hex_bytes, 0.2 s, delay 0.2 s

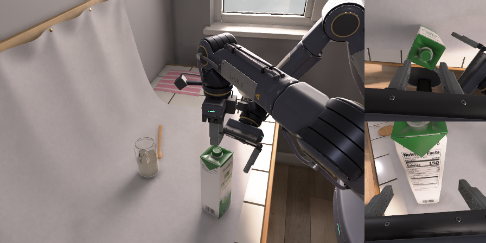R 106 620 652, -53 53 -66, -78 0 62, 110. L 63 476 599, 0 100 0, 32 0 95, 46. Camera 769, -3 58 81, 100 5 0

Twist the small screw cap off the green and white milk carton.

8088059267F880080B0958068088BF8008008008DC
